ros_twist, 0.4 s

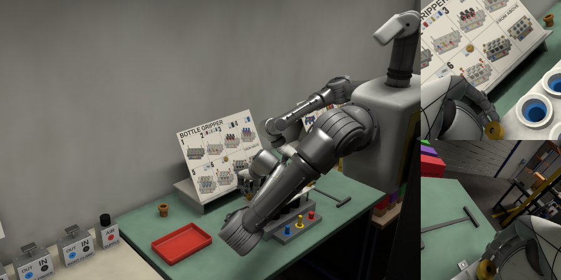R 487 -134 146, 0 0 -100, -90 -44 0, 25, tips 15 29 134, 26 71 136, 7 70 136, -11 44 71. L 490 123 147, 0 -1 -100, -98 20 0, 26, tips 15 -29 134, 26 -70 136, 7 -71 135, -11 -43 71. Base. Camera -432 1122 1016, 69 -59 -42, -66 -75 -1

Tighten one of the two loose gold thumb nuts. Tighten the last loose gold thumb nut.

right_twist: {linear: {x: 0.000, y: -0.001, z: -0.001}, angular: {x: 0.00, y: 0.00, z: -0.32}}
right_gripper: {position: 0.008}
right_thumb: {thumb_x: 0.001, thumb_y: 0.021, thumb_z: -0.008}
right_index: {index_x: -0.003, index_y: -0.011, index_z: -0.003}
right_middle: {middle_x: 0.000, middle_y: -0.008, middle_z: -0.006}
right_ring: {ring_x: 0.000, ring_y: 0.000, ring_z: -0.008}
left_twist: {linear: {x: 0.000, y: 0.000, z: -0.001}, angular: {x: 0.01, y: -0.01, z: -0.33}}
left_gripper: {position: 0.008}
left_thumb: {thumb_x: 0.001, thumb_y: -0.019, thumb_z: -0.010}
left_index: {index_x: -0.003, index_y: 0.008, index_z: -0.004}
left_middle: {middle_x: -0.002, middle_y: 0.006, middle_z: -0.006}
left_ring: {ring_x: 0.000, ring_y: 0.000, ring_z: -0.008}
cmd_vel: {linear: {x: 0.000, y: 0.000}, angular: {z: 0.000}}
